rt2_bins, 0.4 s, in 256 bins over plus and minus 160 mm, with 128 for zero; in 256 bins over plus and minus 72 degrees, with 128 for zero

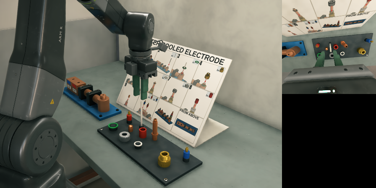R 497 71 149, 0 0 -100, -17 -98 0, 28. Base. Camera -155 -508 555, 68 60 -42, 66 -75 0

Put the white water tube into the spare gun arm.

0 127 124 101 128 128 128 191 128 128 128
